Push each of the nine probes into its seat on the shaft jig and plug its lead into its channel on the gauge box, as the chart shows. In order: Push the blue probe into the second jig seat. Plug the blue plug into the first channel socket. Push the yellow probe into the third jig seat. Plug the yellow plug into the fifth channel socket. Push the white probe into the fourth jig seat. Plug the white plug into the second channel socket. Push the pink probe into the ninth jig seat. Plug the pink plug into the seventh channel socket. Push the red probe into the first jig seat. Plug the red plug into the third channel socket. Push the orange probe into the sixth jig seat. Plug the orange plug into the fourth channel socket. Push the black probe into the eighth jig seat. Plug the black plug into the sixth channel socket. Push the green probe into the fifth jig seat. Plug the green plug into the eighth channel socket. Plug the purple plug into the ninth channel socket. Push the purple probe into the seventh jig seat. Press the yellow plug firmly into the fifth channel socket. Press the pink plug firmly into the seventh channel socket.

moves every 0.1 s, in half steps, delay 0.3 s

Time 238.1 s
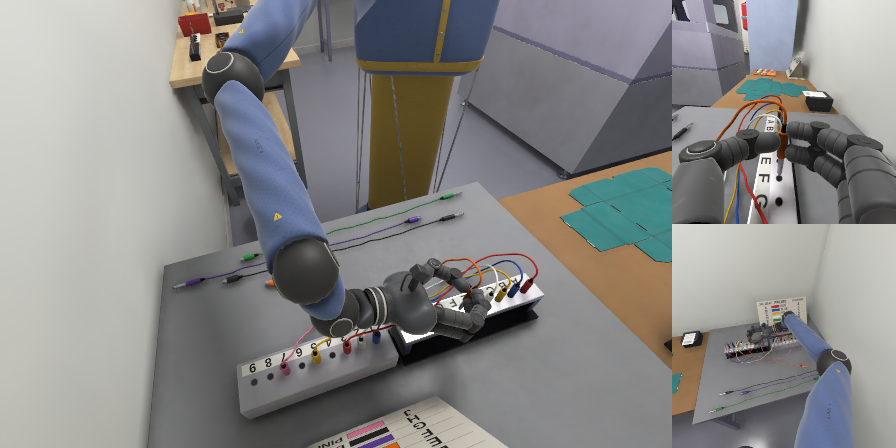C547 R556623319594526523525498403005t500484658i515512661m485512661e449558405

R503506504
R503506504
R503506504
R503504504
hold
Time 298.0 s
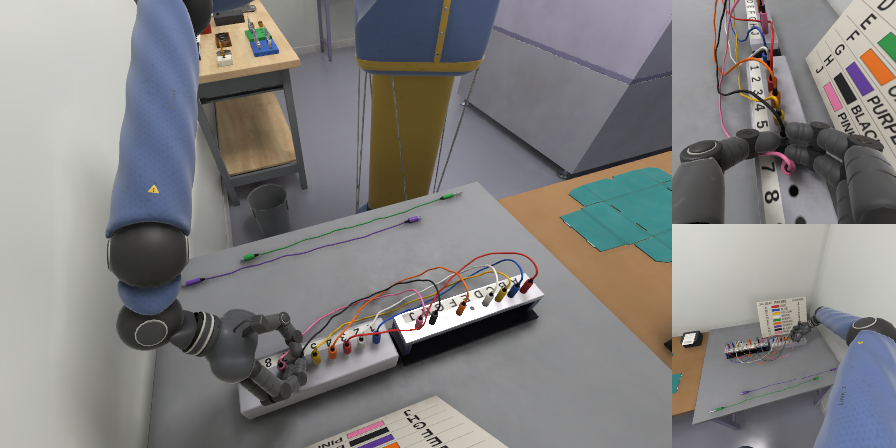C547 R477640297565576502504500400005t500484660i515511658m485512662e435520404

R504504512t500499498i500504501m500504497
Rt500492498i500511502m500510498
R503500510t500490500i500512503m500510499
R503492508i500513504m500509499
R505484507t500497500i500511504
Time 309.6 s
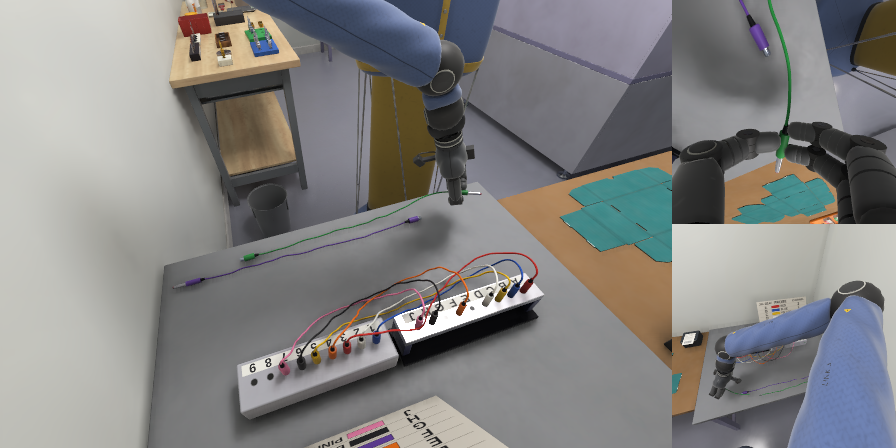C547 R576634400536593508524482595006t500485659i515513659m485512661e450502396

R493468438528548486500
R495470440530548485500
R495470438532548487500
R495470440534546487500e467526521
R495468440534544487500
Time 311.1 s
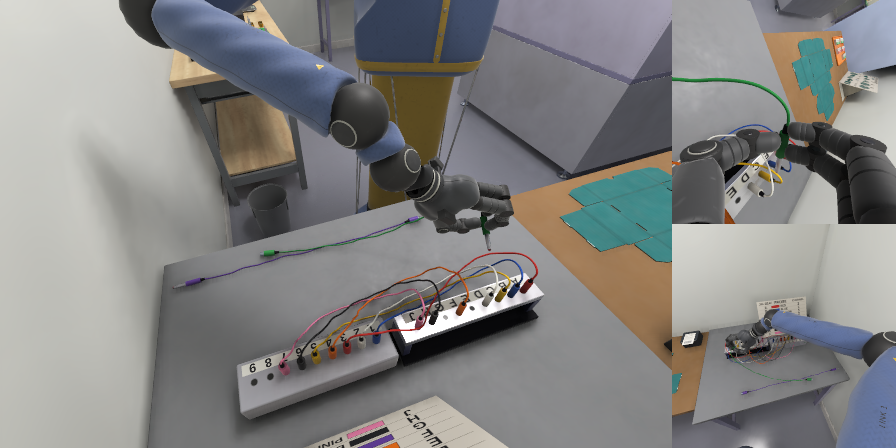C547 R570610350577563512564428472006t500485659i515513659m485512661e424526412

R495478440549530489500e519540495
R495478438549528489500
R495482438549526489500
R497486438551526488500
R498510446551524488500
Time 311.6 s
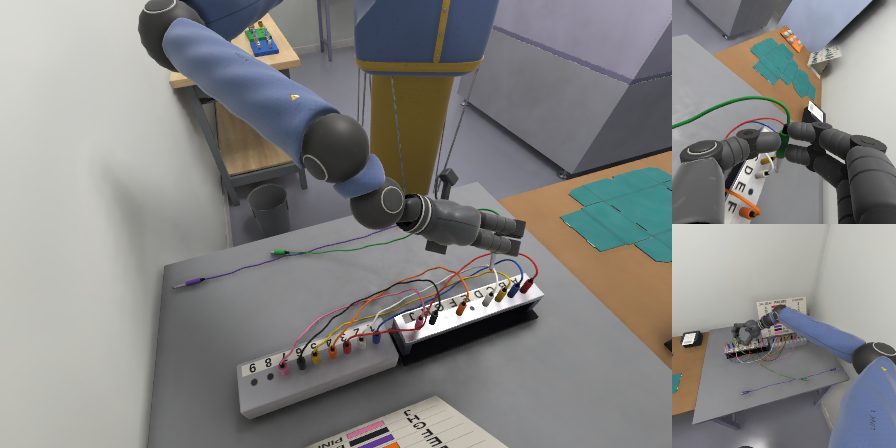C547 R568604334586549513542445428005t500485659i515513659m485512661e426537412

R498548462549520489500
R501576480539514492500
R501584492519508495500
R504570499506504499500e524532498
R503554504500502500500t500503499
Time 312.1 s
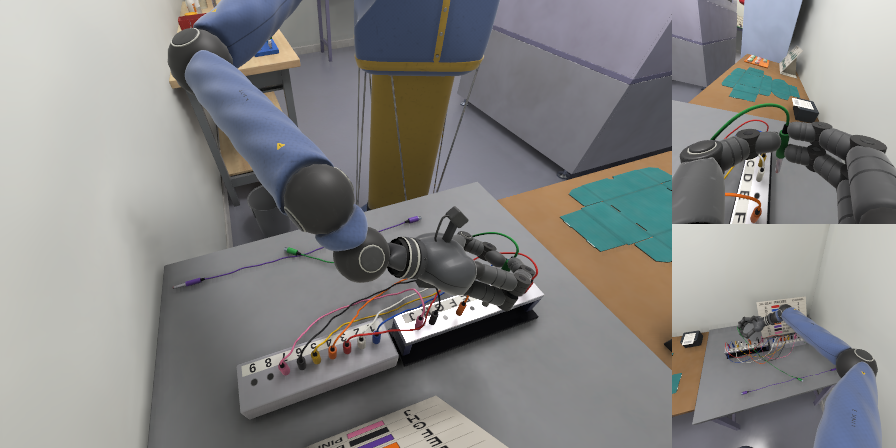C547 R566605319593534513520481404005t500485659i515513659m485512661e436551410

R503532506t500502499m500497498
R500516512
R498504516i500499500
R497498519
R498498514
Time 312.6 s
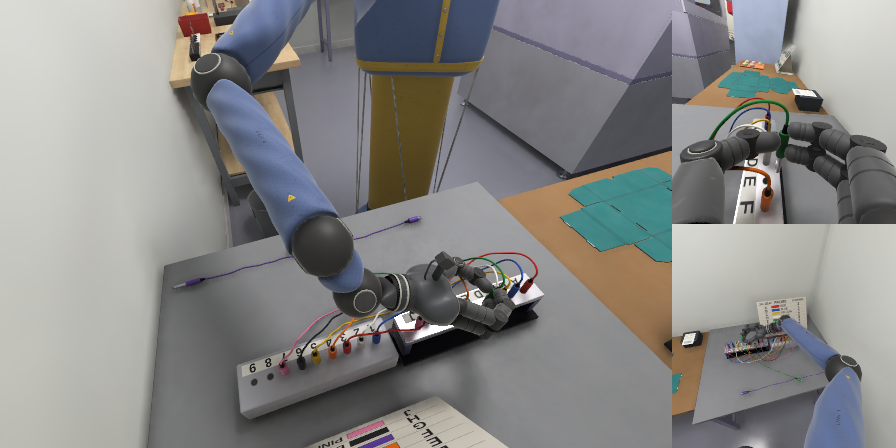C547 R566622318595530512516490402006t500485659i515513659m485512661e441560410

R499498508
hold
hold
R500502502
R498508502500500502500
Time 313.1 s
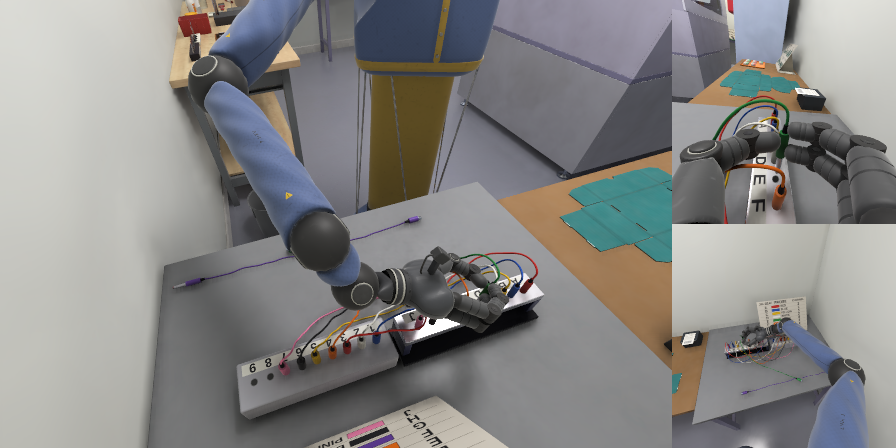C547 R565623321594530512516490402006t500485659i515513659m485512661e438561412

R498510502
R500508502
R502508502
R502506502
R502506502
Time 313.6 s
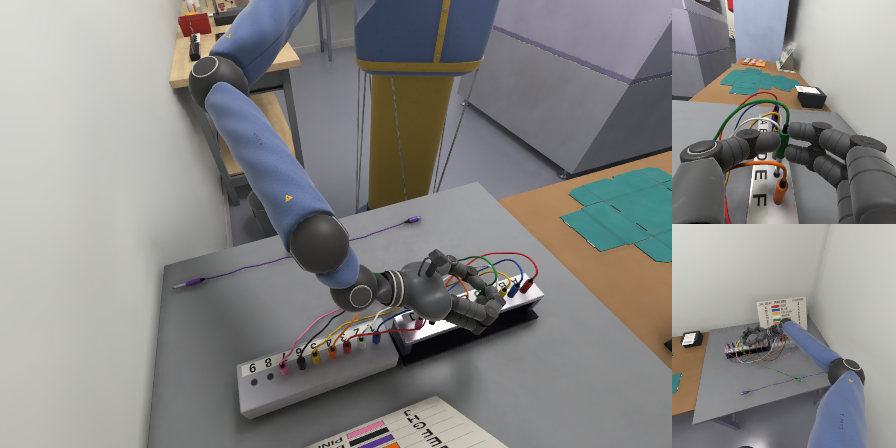C547 R564625321594531512516490402006t500485659i515513659m485512661e438561412

R502504502
R502502502
hold
hold
hold
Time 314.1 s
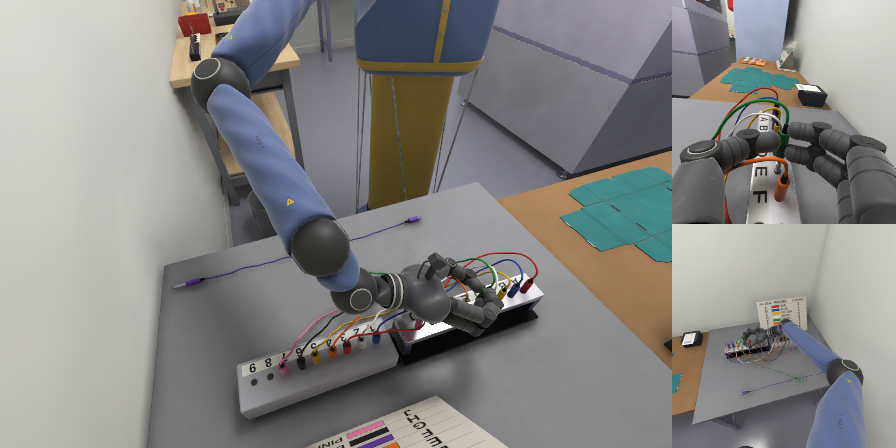C547 R564627321594531512516490402006t500485659i515513659m485512661e439562412

R498500502t500504498i500497499m500495498
R494500501t500506496i500496498m500494497
R494502501t500507496
R494502501m500493496
R496504501i500496498
R496504499t500508495i500495498
R500504500t500509495m500491495
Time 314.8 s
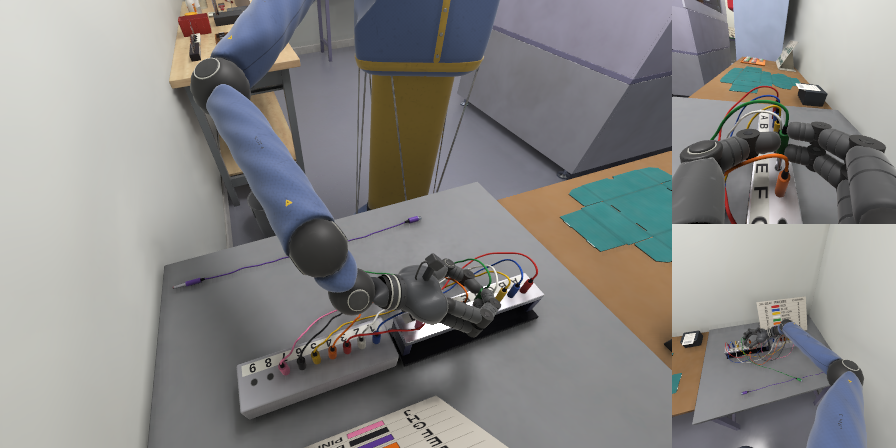C547 R563628321594531512516490402005t500485659i515512659m485512661e439562412

R500504502i500494498
hold
Rt500510494
hold
hold
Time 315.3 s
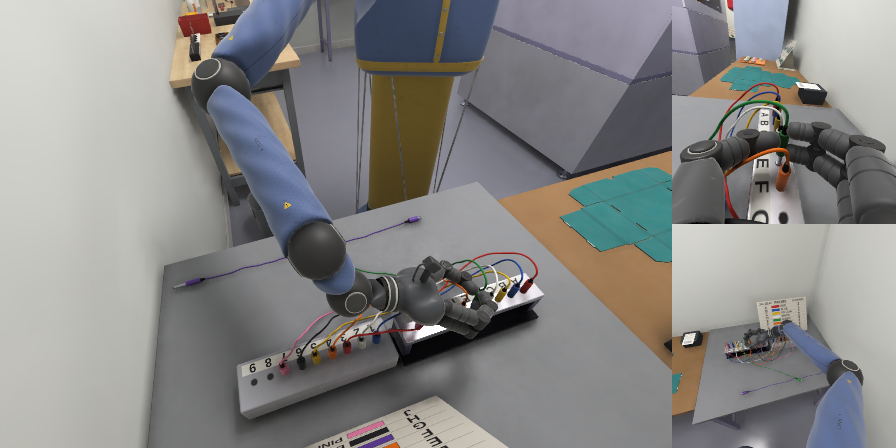C547 R562629321594531512516490402005t500485659i515512659m485512661e439562412

R502502500
R502502498
R502508500
R502512500
R502516500
R502516500
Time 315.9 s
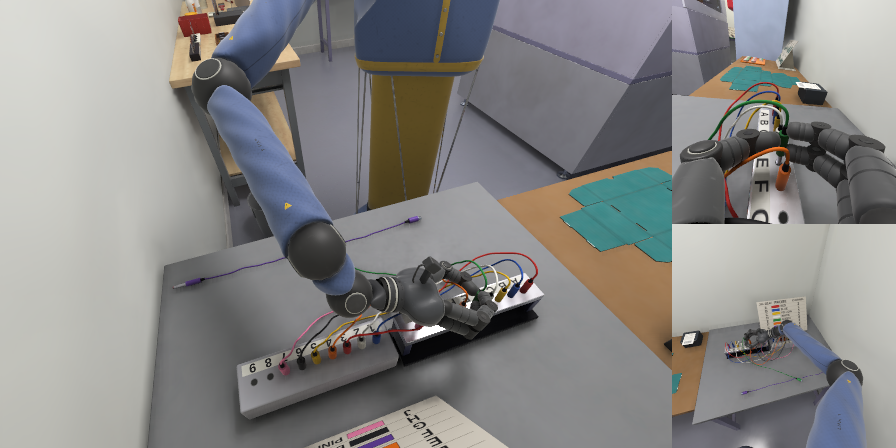C547 R562629321594531512516491402005t500485659i515512659m485512661e439562412

R502516502497498507500
R502520502496498515500
R502522502497498521500
R502524502497498521500e509468482
R504520501498498512500
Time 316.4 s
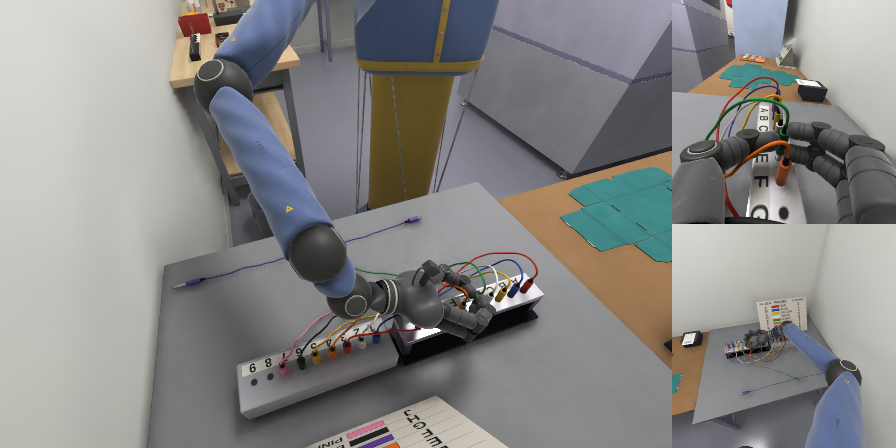C547 R562632321594533512516490402005t500484659i515512659m485512661e440563412

R502518502
hold
hold
R502508502
R502504502t500506495i500498499m500496496
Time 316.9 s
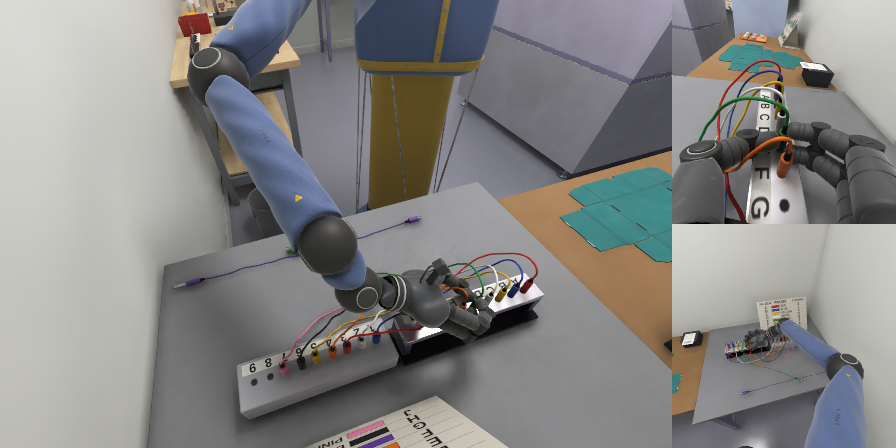C547 R562635321588545511517490402005t500484660i515512658m485511661e440557409

R502502502t500498498i500506501m500505499
R502500502500500500500t500492500i500511502m500512500
R503492506t500491501i500511502m500513501
R505480509t500493500
R507464509i500503500m500503500
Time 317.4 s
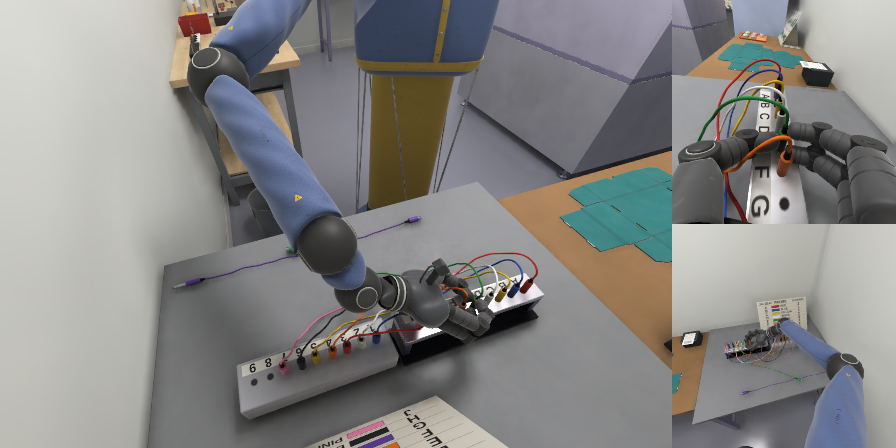C547 R562636320588546511517490402008t500483658i515515659m485513659e440557409

R507452505
R505440503
R502436502
R496438501t500501500e489466494
R492448501e491468493
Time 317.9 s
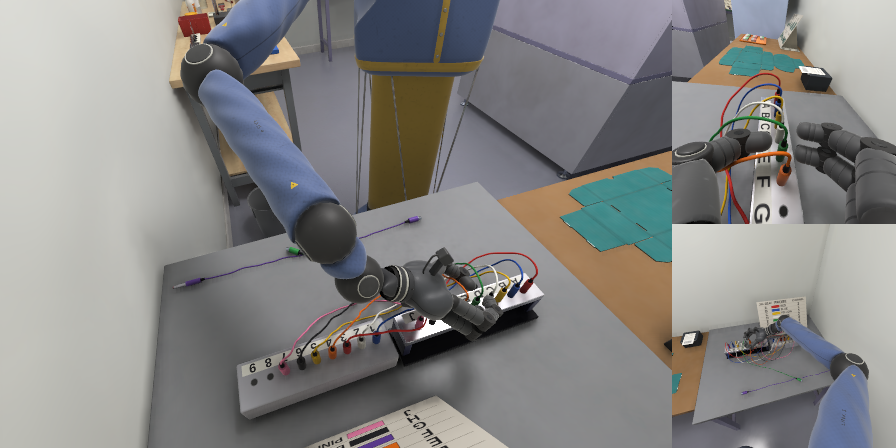C547 R563628321588546511517490402027t500475658i515524660m485523660e438555410

R494468501e495482497
Re503498495
hold
hold
hold
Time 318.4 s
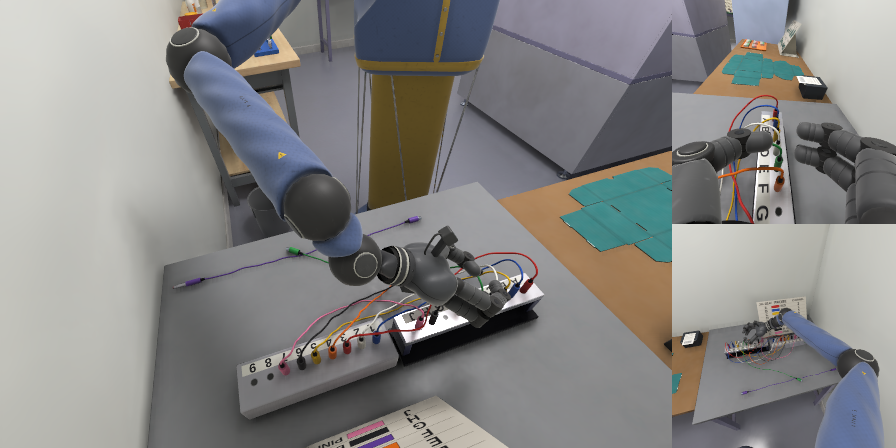C547 R561616321588546511517490402026t500475658i515524660m485523660e434548410

hold
R482488501i500499500
R461480498502500500500
R449478500
R453484511500498500500
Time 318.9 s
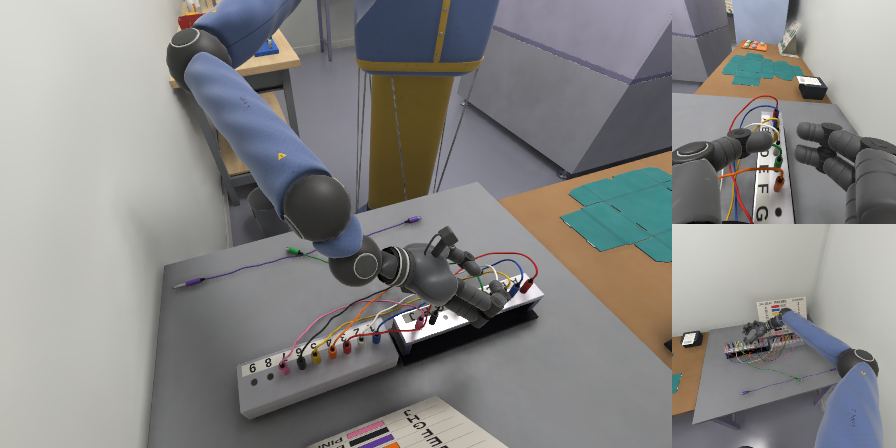C547 R561616321588545511517490402026t500476658i515524660m485523660e434549410

R459488535
R466490558
R471494577
R470494585e437506554
R465490576
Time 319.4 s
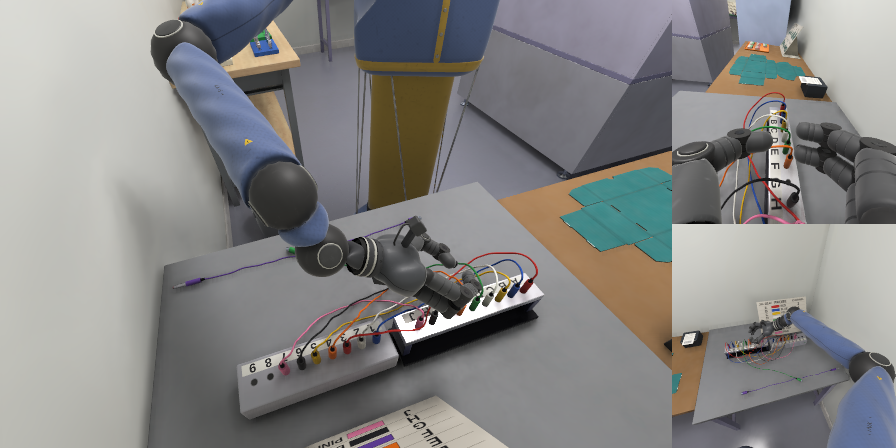C547 R549612325588545511518491402025t500476658i515523660m485523660e426546415

R453492562503502504500
R435504554503508518500
R421516552505516534500e437456554
R414522549505522544500
R414526545505524548500
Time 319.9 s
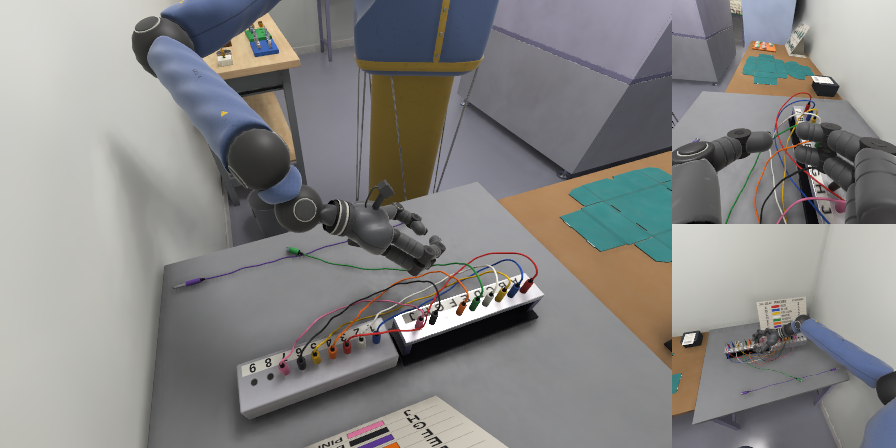C547 R538611344587548510516492402025t500476658i515523660m485523660e409547429

R415532543505524550500
R415532539506524552500
R417534537506524552500e487454506
R415536537506524552500e494458499
R417538537506524552500e502466490
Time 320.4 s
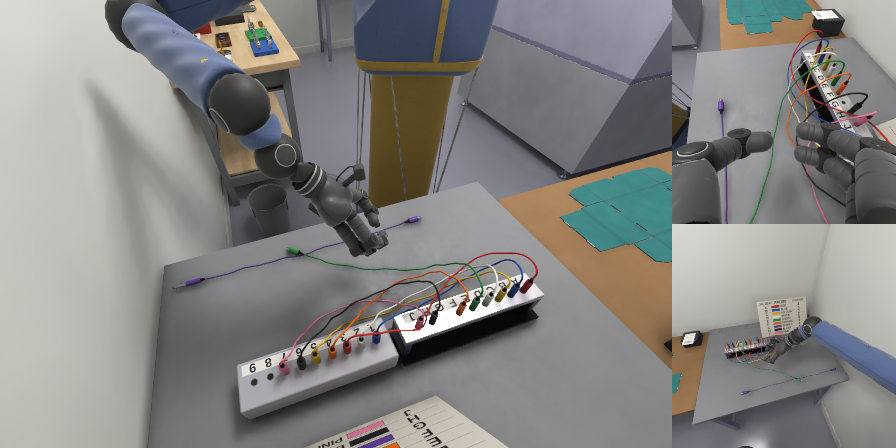C547 R515619355563577497497498400025t500476658i515523660m485523660e395536442

R417538537506524552500e509470480
R417540537506524552500
R419542537506524552500e528478459
R421548536506524554500e542458441
R422552534505524550500e554436429
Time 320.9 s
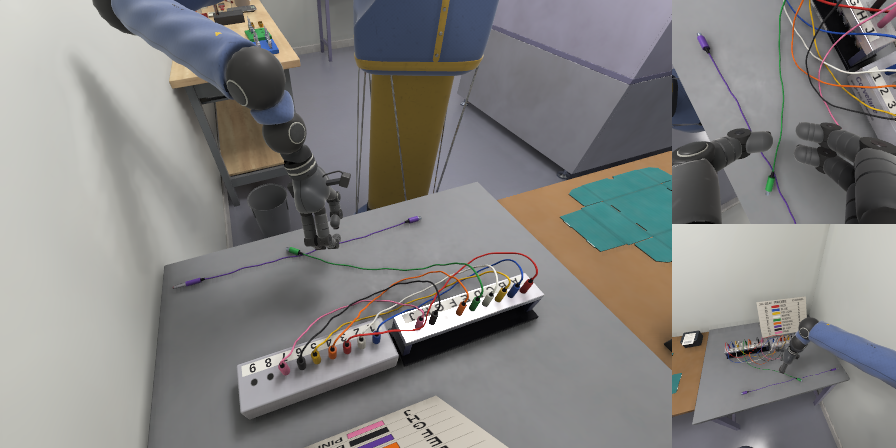C547 R491630365523597491475497403025t500476658i515523660m485523660e392527443

R433552526504518538500e546434441
R449550522503510522500e526464468
R466544517e511500490
R479534511
R493518505500500502500
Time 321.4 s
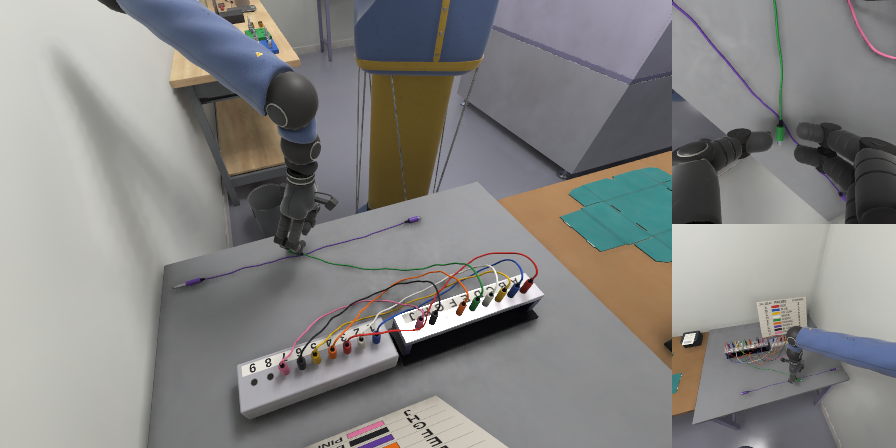C547 R470644373485599494459488409025t500476658i515523660m485523660e401515432

hold
hold
hold
hold
hold
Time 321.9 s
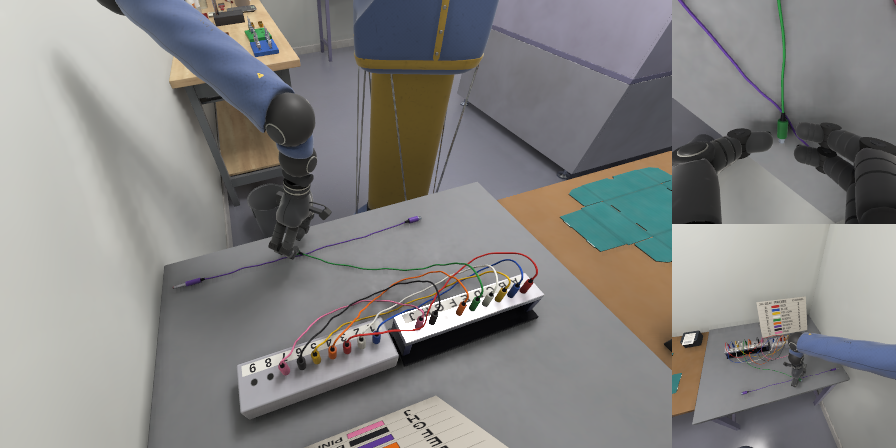C547 R466650375483598495459488410025t500476658i515523660m485523660e402516430

R500496502
hold
hold
hold
R502504502494498499500
R502512502490498498500
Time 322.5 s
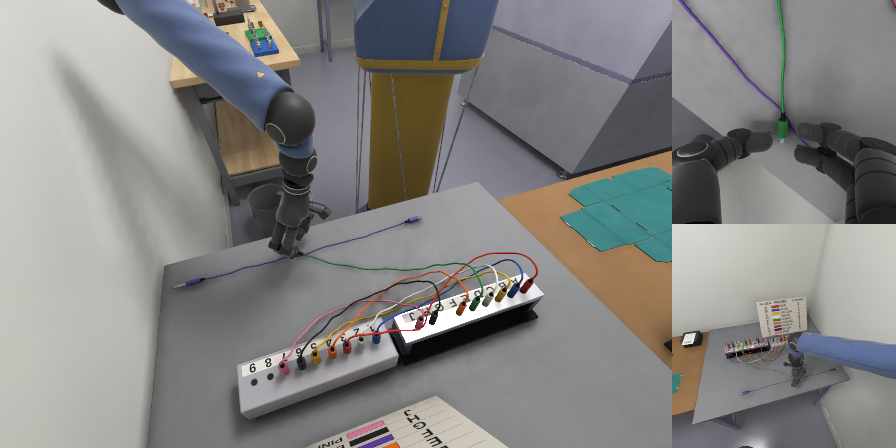C547 R466650375482598495459488410025t500476658i515523660m485523660e402515430

R501518504488498498500
R503518504488498498500
R503520504
R502520502
R502516500
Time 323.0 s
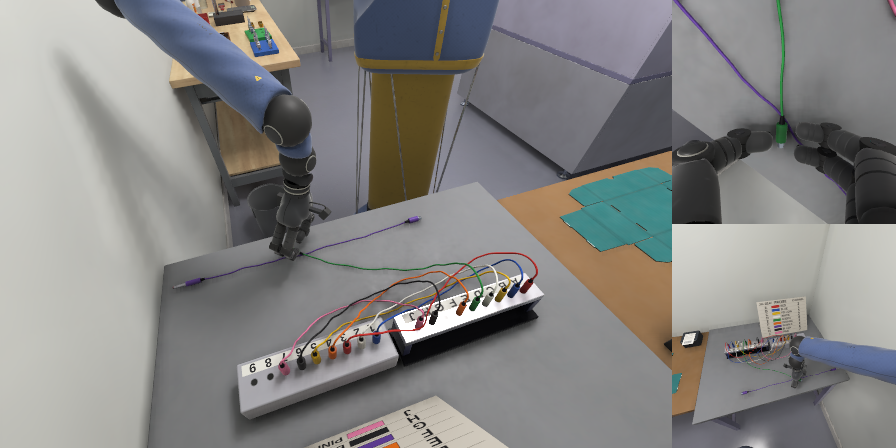C547 R466653375484598488460483410025t500476658i515523660m485523660e399517433

R502514502
R502512502
R502510502
R502504502
hold
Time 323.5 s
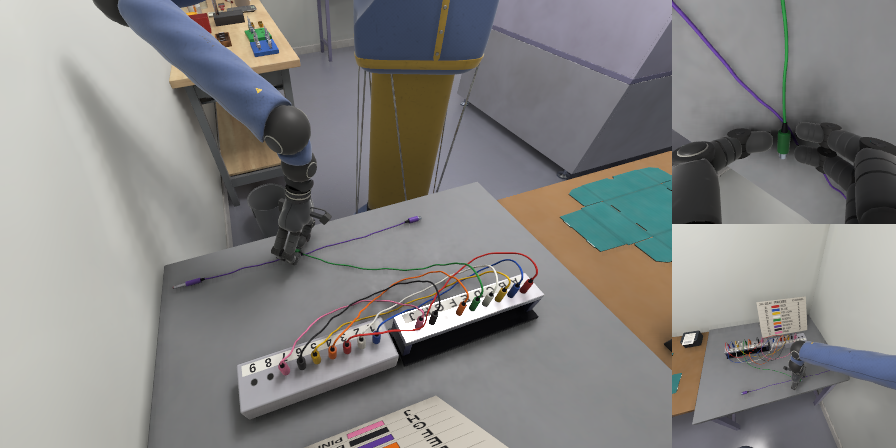C547 R466658375484598487460481410025t500476658i515523660m485523660e399521434

Rt500499502
hold
Rt500502502i500496501m500496500
Rt500504501i500495500m500495500
Ri500495500m500495500
Rt500503501i500495500m500495500
Rt500503501i500495500m500495500
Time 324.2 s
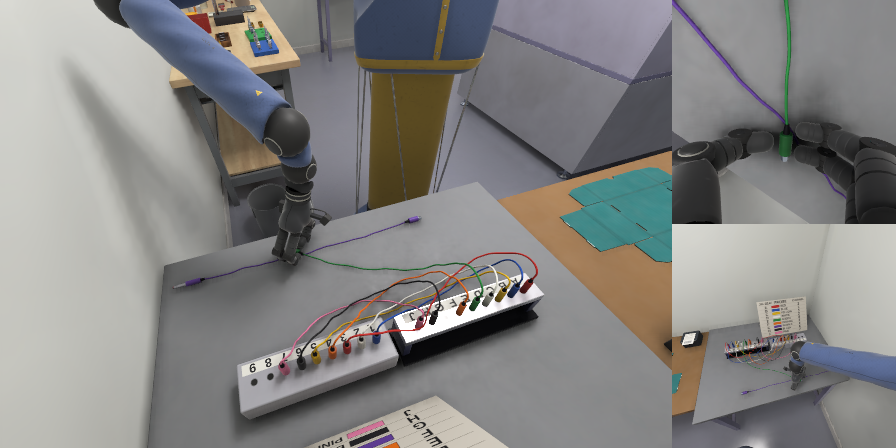C547 R466659375485598487460482410023t500477658i515522660m485523660e399522434

Ri500495500m500495500
Rt500503501i500495500m500495500
Rt500498501i500495500m500500499
Rt500499500i500499499m500499499
Rt500502499i500497498m500496498
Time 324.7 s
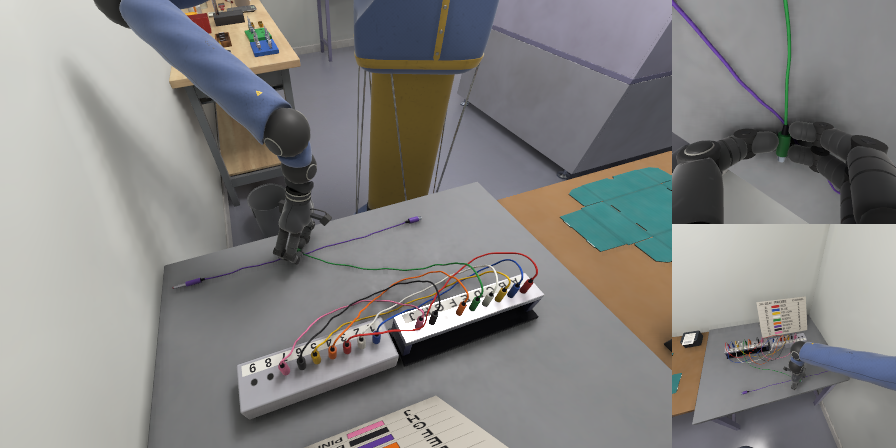C547 R466659375485598487460482410010t500482658i515514660m485515660e399522434

Rt500503499
Rt500504499m500495498
Rt500502500m500497499
hold
hold
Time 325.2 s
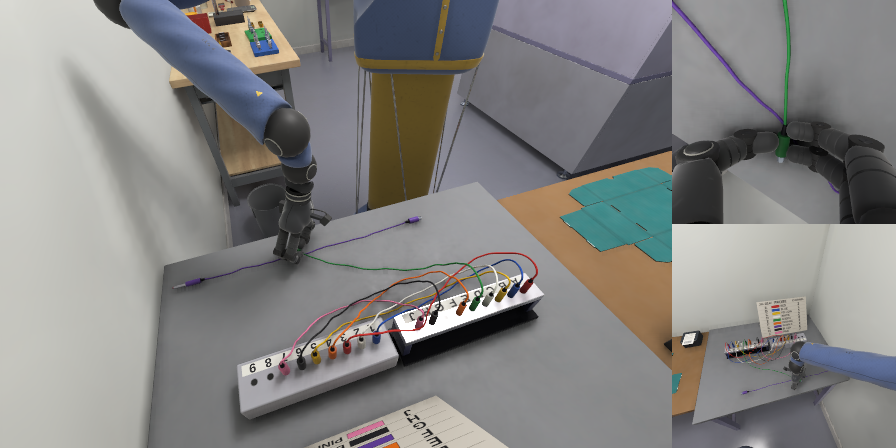C547 R466659375485598487460481410008t500483657i515512660m485514660e399522434

R502496502
R502490502
R502480502e498486500
R502466500t500503499m500497499
R502448490t500504499m500496499
R502430475497500496500t500504498i500498499
